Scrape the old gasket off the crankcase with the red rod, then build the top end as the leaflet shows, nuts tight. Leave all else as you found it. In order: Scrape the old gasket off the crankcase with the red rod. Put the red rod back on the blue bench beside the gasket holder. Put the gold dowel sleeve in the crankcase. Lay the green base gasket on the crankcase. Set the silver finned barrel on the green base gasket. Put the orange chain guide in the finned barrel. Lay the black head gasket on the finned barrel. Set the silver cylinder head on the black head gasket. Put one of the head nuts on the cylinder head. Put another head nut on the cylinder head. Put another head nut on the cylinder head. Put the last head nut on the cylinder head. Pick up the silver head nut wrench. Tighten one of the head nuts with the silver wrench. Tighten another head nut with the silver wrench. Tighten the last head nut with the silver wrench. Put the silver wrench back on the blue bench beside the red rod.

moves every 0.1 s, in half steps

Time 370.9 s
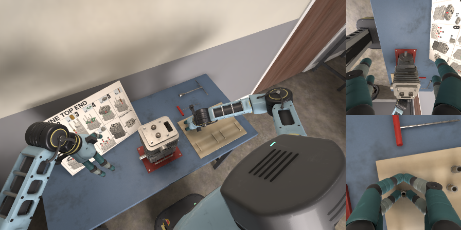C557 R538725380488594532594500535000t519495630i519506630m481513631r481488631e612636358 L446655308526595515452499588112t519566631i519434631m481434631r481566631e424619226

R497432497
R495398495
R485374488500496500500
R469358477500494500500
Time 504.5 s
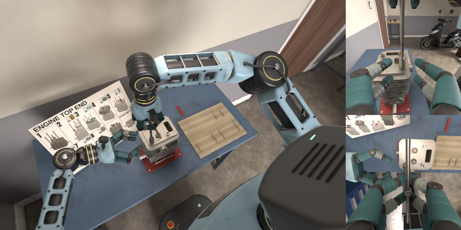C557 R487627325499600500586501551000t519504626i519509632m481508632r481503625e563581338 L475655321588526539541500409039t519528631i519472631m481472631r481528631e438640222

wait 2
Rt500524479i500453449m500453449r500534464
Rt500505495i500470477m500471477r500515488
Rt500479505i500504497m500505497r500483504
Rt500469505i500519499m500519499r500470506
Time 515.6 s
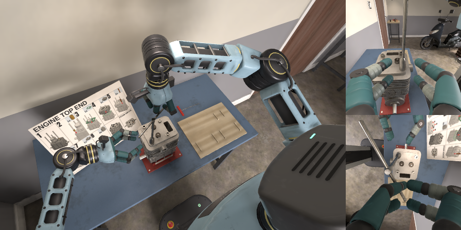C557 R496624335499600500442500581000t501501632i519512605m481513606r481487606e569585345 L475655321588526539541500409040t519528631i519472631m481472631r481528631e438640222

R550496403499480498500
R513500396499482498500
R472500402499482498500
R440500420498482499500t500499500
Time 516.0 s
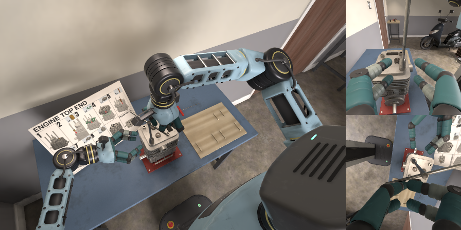C557 R498623319500600500433500574000t501501632i519512605m481513606r481487606e570584345 L475655321588526539541500409040t519528631i519472631m481472631r481528631e438640222

R414500457498482499500
R402502497498480499500t500499500
R407504540500480500500
R426504572499480502500
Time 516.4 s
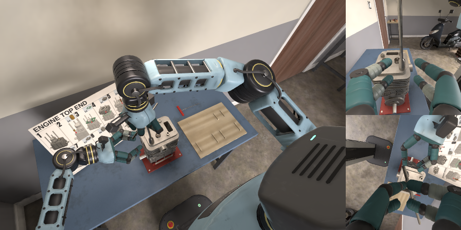C557 R482624319502600498425502567000t501500632i519512605m481513606r481487606e556585334 L474655321588526539541500409040t519528631i519472631m481472631r481528631e438640222

R461504595501482504500
R499500605501482504500
R543500598503482503500
R575498575501480502500
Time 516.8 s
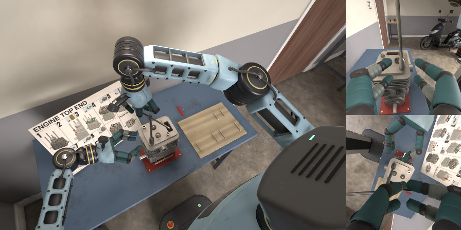C557 R481624335501600499419501558000t501500632i519512605m481513606r481487606e555587334 L474655321588526539541500409040t519528631i519472631m481472631r481528631e438640222

R596498537502480501500
R603498500500482500500e592492565
R594498456501482498500t500501500
R575498420501482498500
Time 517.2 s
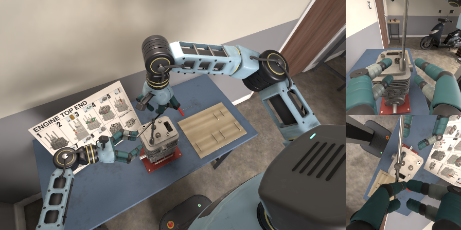C557 R497624335500600500413500549000t501501632i519512605m481513606r481487606e569586346 L475655321588526539541500409040t519528631i519472631m481472631r481528631e438640222

R535498396501480498500
R496500389499480498500t500499500
R455502404499480498500
R430502426498482499500
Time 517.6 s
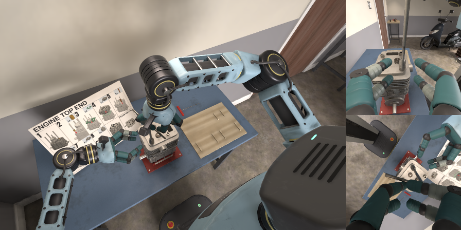C557 R497624320501600500408501540000t501501632i519512605m481513606r481487606e567585344 L475655321588526539541500409040t519528631i519472631m481472631r481528631e438640222

R440500453
R468498479
R499486502499498502500
R516474519
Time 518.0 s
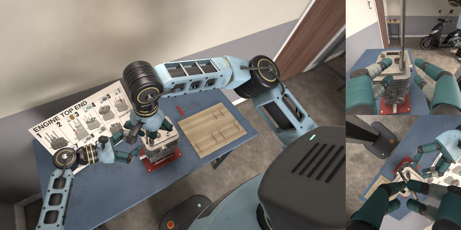C557 R490623315501600499406501535000t501499633i519512605m481513606r481487606e560585338 L474655321588526539541500409040t519528631i519472631m481472631r481528631e438640222

R511464538
R496462555
R487464559
R484468554
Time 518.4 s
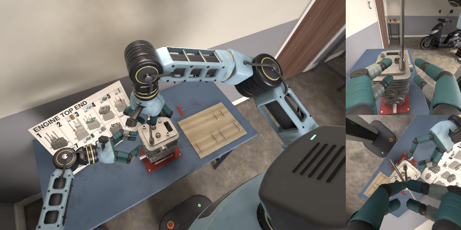C557 R489617324501600499406501535000t501500632i519512605m481513606r481487606e561583338 L474655321588526539541500409040t519528631i519472631m481472631r481528631e438640222

R491478535
hold
hold
hold
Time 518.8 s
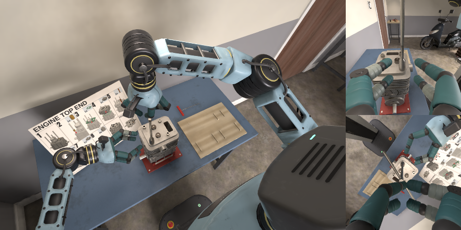C557 R487615327501600499406501535000t501500632i519512605m481513606r481487606e560583337 L474655321588526539541500409040t519528631i519472631m481472631r481528631e438640222

R504498499
hold
Rt501497501i500502503m500502503r500498503
Rt505481505i500512515m500512515r500488515
Rt510459506i500532525m500532525r500468525
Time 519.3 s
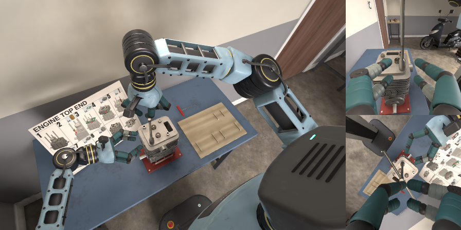C557 R487615327501600499406501535002t502496634i519515609m481515609r481485609e560583337 L474655321588526539541500409040t519528631i519472631m481472631r481528631e438640222

Rt514445500i500544523m500544523r500456523
Rt511451495i500540514m500540514r500460514
Rt506469493i500530503m500529503r500471503
Rt504486495
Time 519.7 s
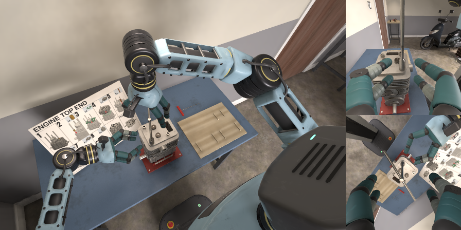C557 R488615327501600499406501535104t516439633i519559632m481559632r481441633e560583337 L474655321588526539541500409040t519528631i519472631m481472631r481528631e438640222

hold
hold
R507512498500494500500t501504500i500495500m500496500r500504500
R511524497500490500500t501511500i500489500m500490500r500510500
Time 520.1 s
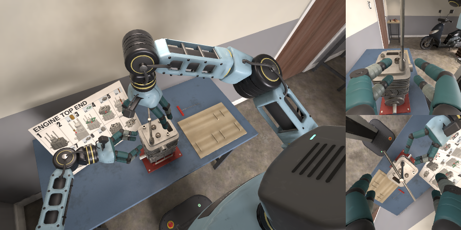C557 R488616327501600499406501535112t518435631i519565631m481565631r481435631e560583337 L474655321588526539541500409040t519528631i519472631m481472631r481528631e438640222

R515540498500486500500t501512500i500488500m500489500r500511500
R515546500500488500500t500511499i500489499m500490499r500510499
R512548501500490500500t500504500i500494500m500494500r500506500
R508544500t500512501i500480501m500481501r500519501
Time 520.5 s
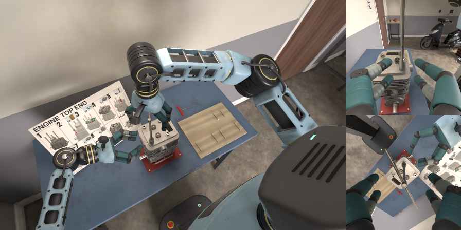C557 R489622327501600500404501528089t519448631i519553631m481553631r481446631e562586341 L474655321588526539541500409040t519528631i519472631m481472631r481528631e438640222

R504530499t500503500i500496500m500496500r500504500
R504516499t500515500i500478500m500479500r500521500
Rt500498499i500505499m500504499r500496499
hold
